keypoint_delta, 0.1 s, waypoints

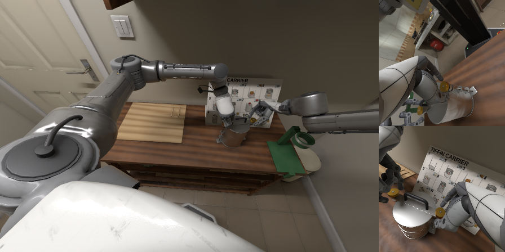R 329 485 433, -33 94 -5, -14 1 99, 23, tips 14 24 134, 17 78 136, 7 47 77, -11 43 71. L 179 483 410, 32 95 5, -14 -1 99, 22, tips 14 -24 134, 16 -78 135, 7 -47 80, -11 -44 70. Base. Head 25 51. Camera 660, 0 78 63, 100 0 0

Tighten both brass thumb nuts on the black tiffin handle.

R494498518524500478496499459t500500500i500499500m500500502r500500499 L503500484478499521506499540t500499500i500500500m500500500r500500500 B501500500 E499499
